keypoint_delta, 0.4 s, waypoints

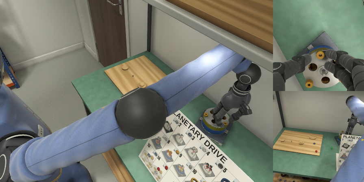R 378 729 540, 0 100 0, -99 0 -14, 28, tips 0 -26 176, 15 25 178, -15 24 178. Base. Camera 844, -1 71 71, 100 2 0

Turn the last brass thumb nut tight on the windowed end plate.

R494500499477500529522500471t500500500i500500500m500500500 B500500500
